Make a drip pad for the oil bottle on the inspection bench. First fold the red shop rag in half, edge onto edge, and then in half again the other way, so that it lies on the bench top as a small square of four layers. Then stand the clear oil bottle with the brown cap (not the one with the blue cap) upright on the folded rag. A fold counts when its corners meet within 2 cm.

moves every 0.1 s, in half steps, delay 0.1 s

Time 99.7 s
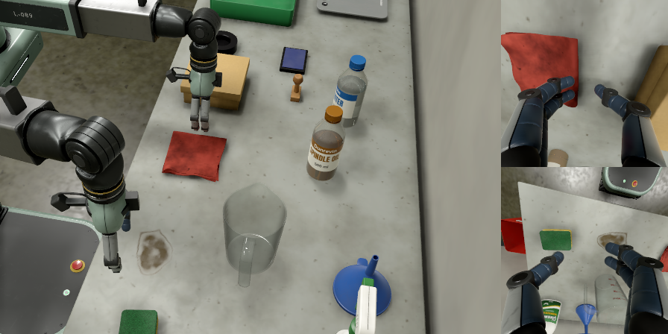C549 R455701381500600501492499600061t500460646i512538647m488539647e434647392 L485734492499599489511511599029t500524645i512477646m488478647e461676506

L499448487517500499500
L498468492
L499484494
L498494499503500499500
L500498500
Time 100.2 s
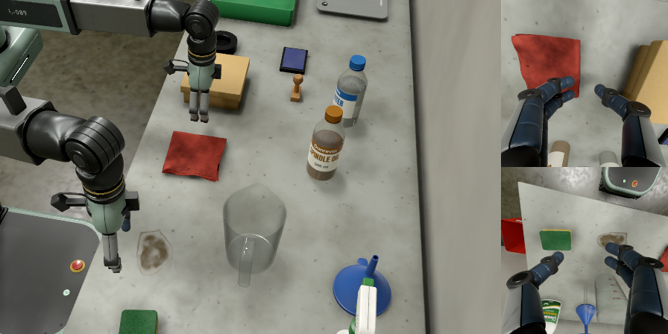C549 R455701381500600501492499600061t500460646i512538647m488539647e434647392 L485726491500600499511501599029t500524645i512477646m488478647e461668499

L500498500
hold
L500494500t500506500i500494500m500494500
L505476496502496489500t500518500i500482500m500482500
L511456490503494476500t500529500i500471500m500471500
L529438476508488458500t500526500i500473500m500473500
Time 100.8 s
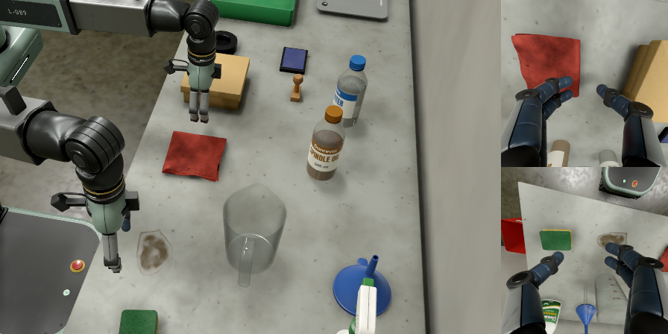C549 R455701381500600501492499600061t500460646i512538647m488539647e434647392 L485725491501600500511500599041t500530646i512472646m488472647e461667498

L548432462509484442500m500482499
L568438449509482430500
L581452440510482425500
L591464432507482422500
L596474428506482421500t500501500
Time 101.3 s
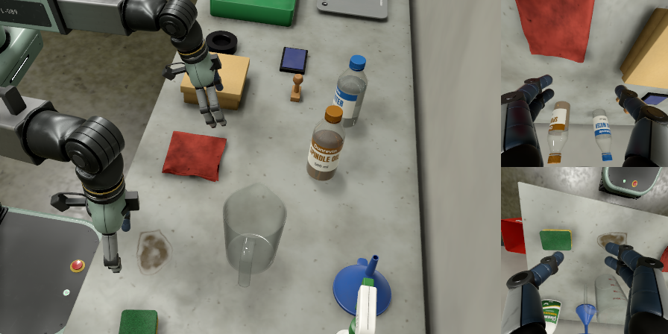C549 R455701381500600501492499600061t500460646i512538647m488539647e434647392 L496714484537592508499492600093t500555646i512445646m488445647e450662489

L601484424503484421500
L604492422503486421500
L607502421500490422500
L604508422500492426500
L589514431498496440500
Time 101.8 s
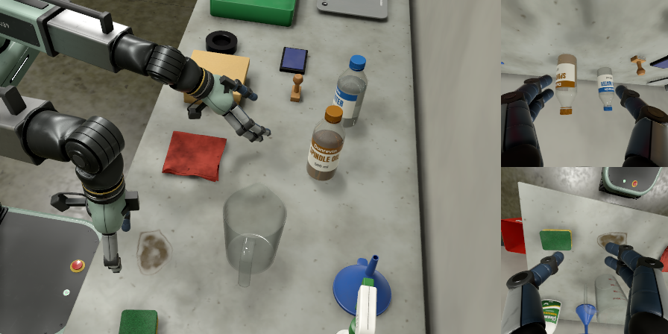C549 R455701381500600501492499600061t500460646i512538647m488539647e434647392 L517710470578561518483494598094t500556646i512445646m488445646e448674472

L568516446498498454500
L542512467499500471500
hold
L508502495
hold
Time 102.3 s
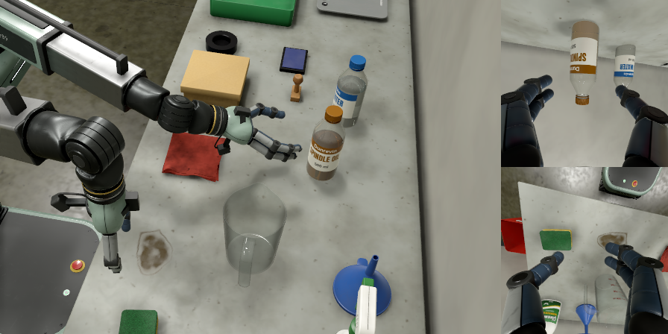C549 R455701380500600501492499600061t500460646i512538647m488539647e434647392 L530711460592535519480500598094t500556646i512445646m488445646e454688462

hold
hold
hold
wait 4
L520506506
L542514508t500499500i500501500m500501500
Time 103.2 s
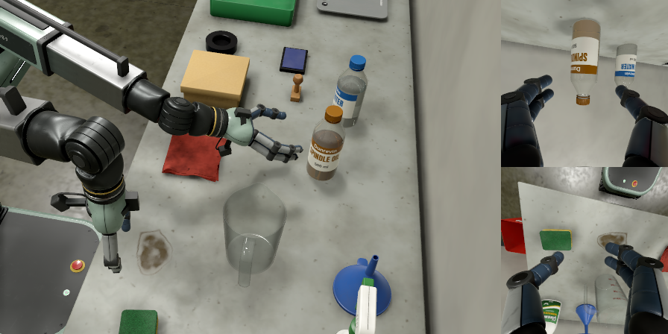C549 R455701381500600501492499600061t500460646i512538647m488539647e434647392 L531712460592534519480500598094t500556646i512445646m488445646e454689462

L563522512t500495500i500504500m500504500
L574524514t500497500i500503500m500503500
L576524515t500494500i500505500m500505500
L571524515t500502500i500501500m500501500
L564522515t500497500i500504500m500504500
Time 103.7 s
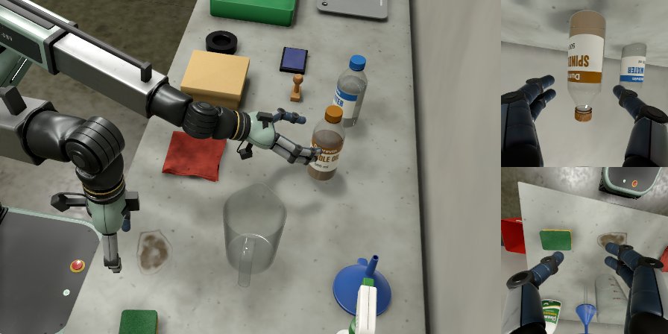C549 R455701381500600501492499600061t500460646i512538647m488539647e434647392 L544716462592534519480500598085t500551646i512449646m488449646e464693463

L560520514t500502500i500499500m500499500
L547516511
L535512508
L520506506
hold
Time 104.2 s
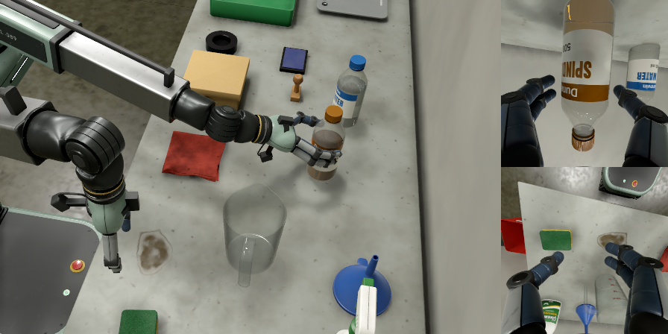C549 R455701381500600501492499600061t500460646i512538647m488539647e434647392 L554720464592534519480500598087t500553646i512449646m488449646e475696464

hold
Lt500494500i500506500m500505500
hold
Lm500505500
Li500505500m500505500
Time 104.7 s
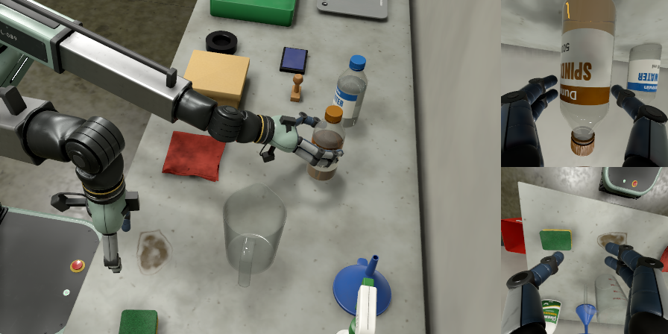C549 R455701381500600501492499600061t500460646i512538647m488539647e434647392 L555720464592534519480500598078t500548646i512453646m488452646e476697464

Li500505500m500505500
Lt500499500i500505500m500505500
Lt500497500i500505500m500505500
Lt500496500i500505500m500505500
Li500505500m500505500
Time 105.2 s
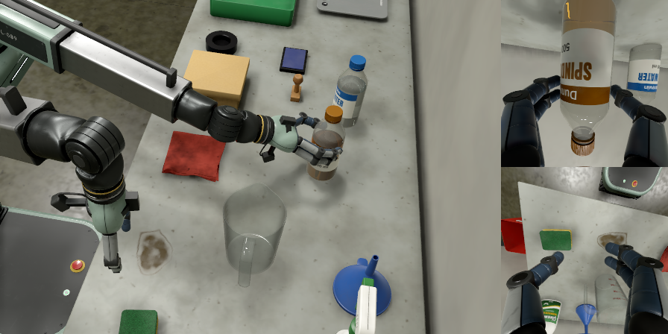C549 R455701381500600501492499600061t500460646i512538647m488539647e434647392 L555720464592534519480500598070t500546646i512459646m488459646e476697464

Lt500496500i500500501m500505500
Lt500500499i500499500m500505500
Li500501500m500501500
Lt500493499i500507499m500505499
Lt500485499i500512499m500510499
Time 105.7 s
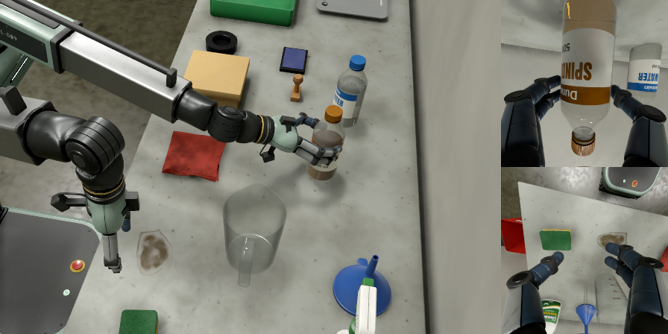C549 R455701381500600501492499600061t500460646i512538647m488539647e434647392 L555720464592534519480500598066t500544645i512460647m488462647e476697464

L499496502t500481498i500515498m500514498
L499488502
L500480500t500481497i500516498m500515498
L500466500
L497456501
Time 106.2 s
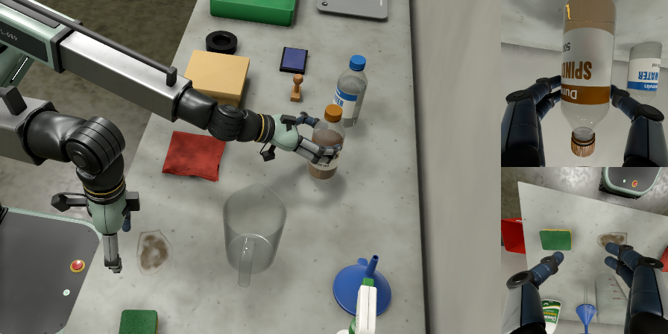C549 R455701381500600501492499600061t500460646i512538647m488539647e434647392 L555719464592534519480500598061t500541645i512462647m488464646e476696464

L497454501
L497458501
hold
L499482502
hold
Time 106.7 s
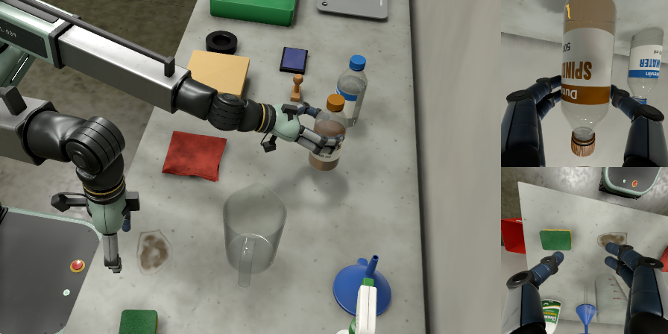C549 R455701381500600501492499600061t500460646i512538647m488539647e434647392 L555712464592534519480500598060t500541645i512462647m488464647e476690464

hold
hold
hold
hold
L498496499
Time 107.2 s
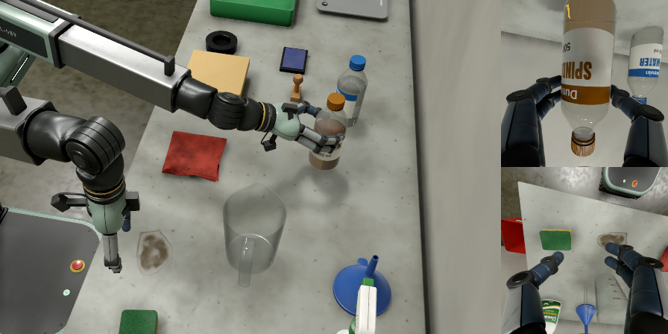C549 R455701381500600501492499600061t500460646i512538647m488539647e434647392 L555712464592534519480500598060t500541645i512462647m488464647e476689464

hold
hold
L475492503500498500500
L449488506500496500500
L414486509500494500500
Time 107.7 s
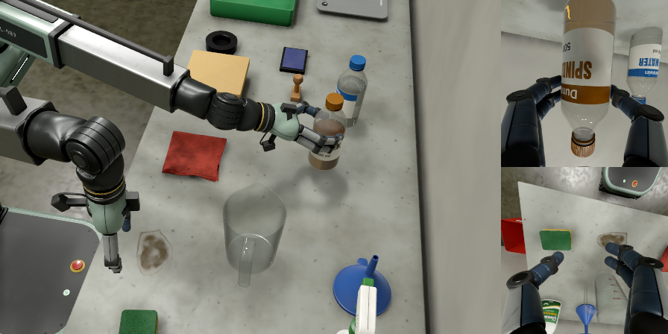C549 R455701381500600501492499600061t500460646i512538647m488539647e434647392 L553711464592534519479500598061t500541645i512462647m488464647e476689464

L388484512499492502500
L371484513499492502500
L364484513499490502500
L363486515500488500500
L363488515500488500500
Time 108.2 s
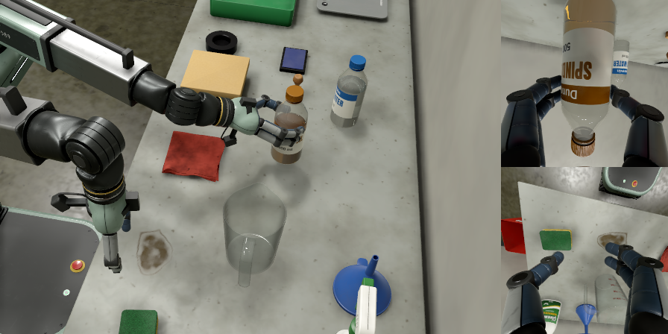C549 R455701381500600501492499600061t500460646i512538647m488539647e434647392 L530709466591535524474501597060t500541645i512462647m488464647e456687465

L363492515500486500500
L363494515500486500500
L363498515500484500500
L364504513500482500500
L365514514500480500500
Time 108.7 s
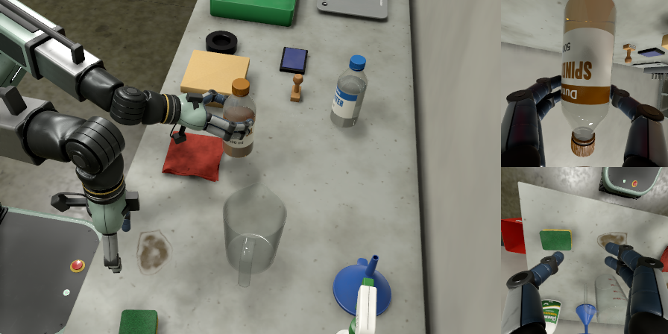C549 R455701381500600501492499600061t500460646i512538647m488539647e434647392 L503708469588535532466501594060t500541645i512462647m488465647e432686465

L374526512501480498500
L401540510501482498500
L432550506
L463546505
L483534501
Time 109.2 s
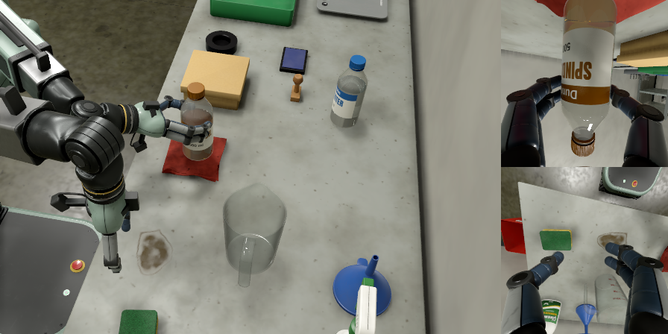C549 R455701381500600501492499600061t500460646i512538647m488539647e434647392 L482715471584534542456501590060t500541645i512462647m488464647e414691464

L494518501
hold
hold
hold
L499498502
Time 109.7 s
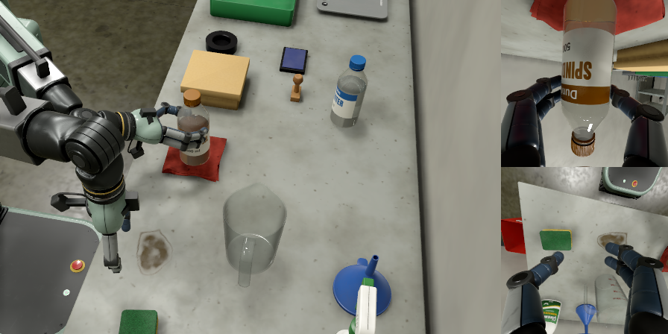C549 R455701381500600501492499600061t500460646i512538647m488539647e434647392 L481719471584534542455501589060t500541645i512462647m488464647e412694463

hold
hold
L499498502
L500500500
L500500500502500501500
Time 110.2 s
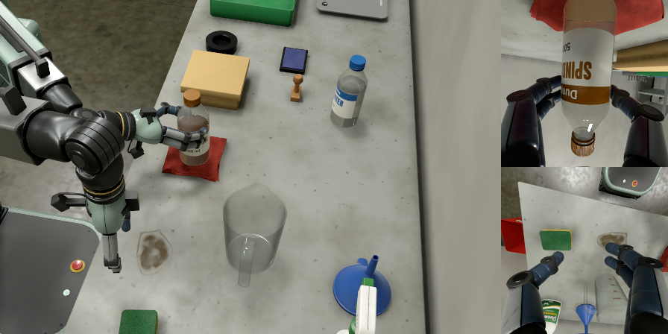C549 R455701381500600501492499600061t500460646i512538647m488539647e434647392 L481719471584534542455501589060t500541645i512462647m488464647e412694464

hold
hold
L499498502
hold
hold
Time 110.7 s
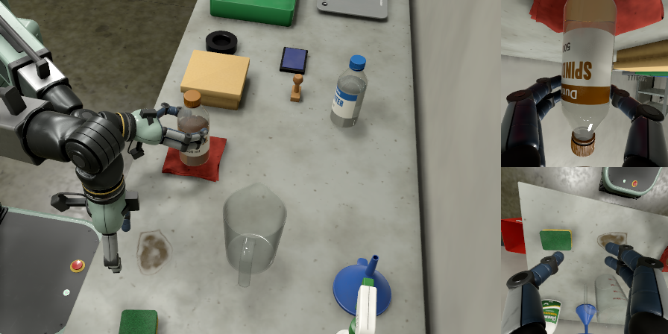C549 R455701381500600501492499600061t500460646i512538647m488539647e434647392 L481719471584534542455500589060t500541645i512462647m488464647e413695463

L499500502
L499500502498500499500
L500500500
L500500500
hold
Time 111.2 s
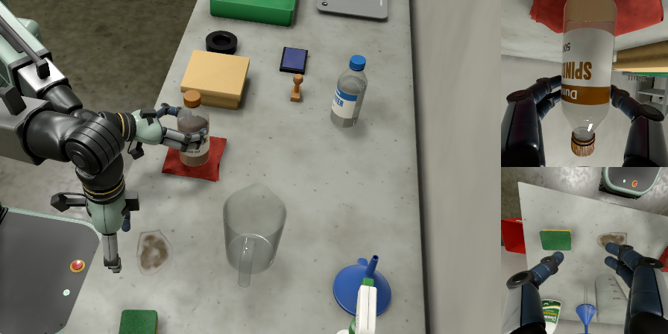C549 R455701381500600501492499600061t500460646i512538647m488539647e434647392 L481720471584534542455501589060t500541645i512462647m488464647e412695464

hold
Lt500491499i500508499m500508499
Lt500499500i500500501m500501500
Lt500502500i500498500m500498500
Lt500504500i500496500m500496500
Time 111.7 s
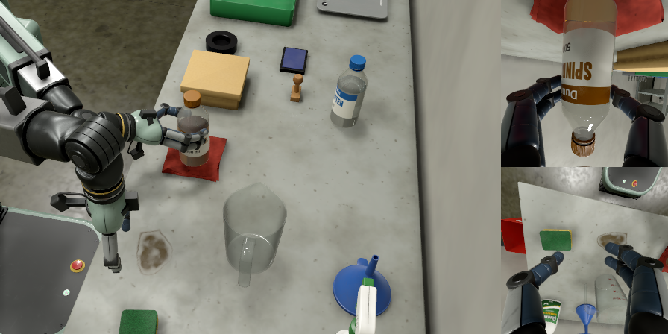C549 R455701381500600501492499600061t500460646i512538647m488539647e434647392 L481720471584534542455501589063t500543645i512461647m488463647e412695463

Lt500509500i500489499m500487500
Lt500511500i500489499m500485499
Lt500505500i500492500m500490500
Li500497500m500497500
hold
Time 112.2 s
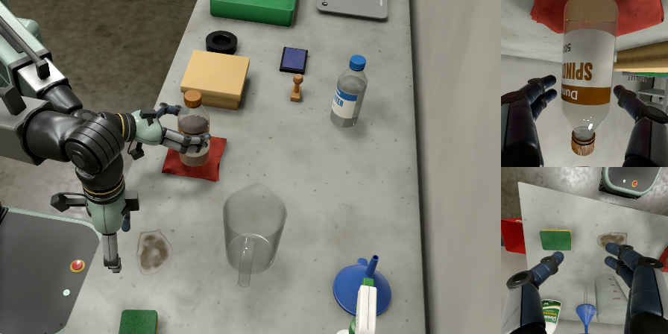C549 R455701381500600501492499600061t500460646i512538647m488539647e434647392 L481720471584534542455501589086t500553645i512450647m488449647e412695463

Lt500499500
L492496497t500507500i500492500m500492500
L479492492
L458482480
L435472468
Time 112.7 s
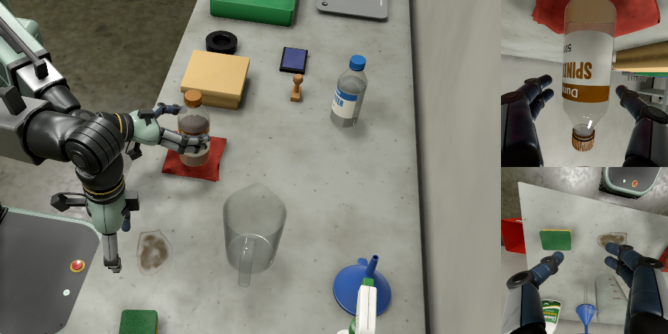C549 R455701381500600501492499600061t500460646i512538647m488539647e434647392 L479719470584534542455501589097t500557645i512444647m488444647e412695463

L417464459
L406460454
L413464459
L431470468
L456480479
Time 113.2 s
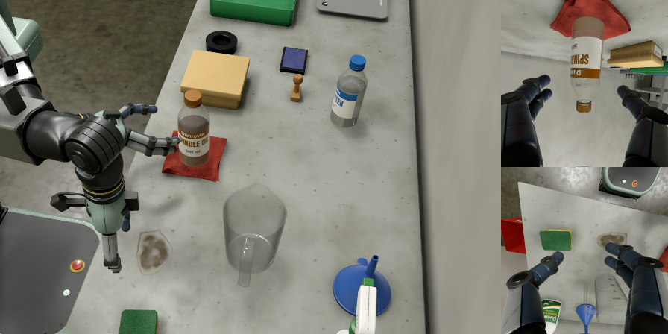C549 R455701381500600501492499600061t500460646i512538647m488539647e434647392 L463713462584534542455501589099t500559645i512442647m488442647e399690458

hold
hold
hold
hold
L499498502
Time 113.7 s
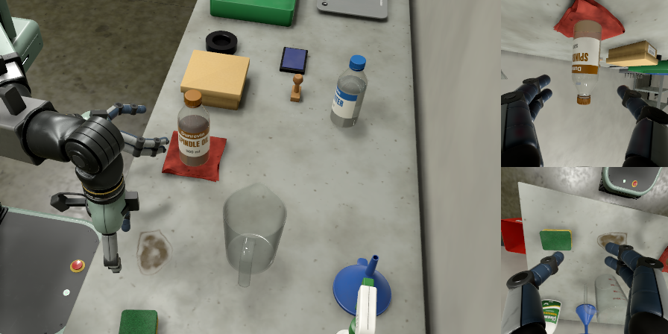C549 R455701381500600501492499600061t500460646i512538647m488539647e434647392 L459711460584534542455501589099t500559645i512442647m488442647e395688456

hold
hold
hold
hold
hold
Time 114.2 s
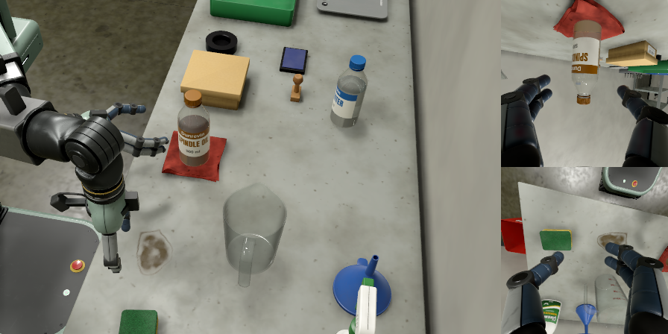C549 R455701381500600501492499600061t500460646i512538647m488539647e434647392 L459711460584534542455501589099t500559645i512442647m488442647e394688456

done
